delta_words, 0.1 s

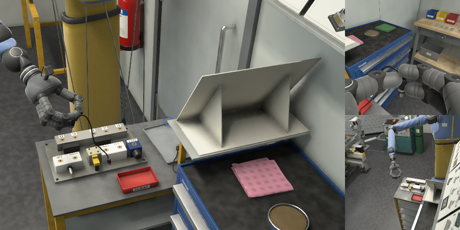R -238 779 1064, 73 42 -54, -58 -3 -81, 0, tips 0 -12 160, 15 3 161, -15 14 160. Base. Camera 1116, 4 57 82, 100 -6 0

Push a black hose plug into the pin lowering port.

R left 13 down 12 near 18 tipaway 1 cw 1 tipright 1t500518488i500488491m500485492 B500500500
